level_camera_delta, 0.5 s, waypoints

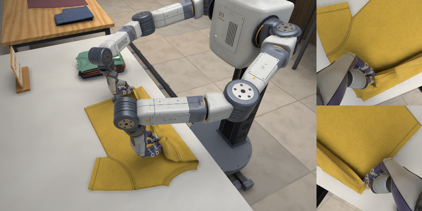R -126 647 824, 72 55 42, -48 83 -27, 0, tips 14 44 124, 22 50 125, 6 52 127, -12 47 122, -28 49 109. L -7 631 512, 71 57 41, 50 -82 28, 0, tips 15 -39 125, 23 -51 126, 3 -48 126, -13 -47 122, -28 -49 109. Base. Camera 685, 0 67 74, 100 0 0

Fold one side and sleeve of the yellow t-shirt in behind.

R496512498505500492500t507539476i496475486m499485491r500500500l500500500 L492526495502500496500t503475490i496513495m502506497r500500500l500499500
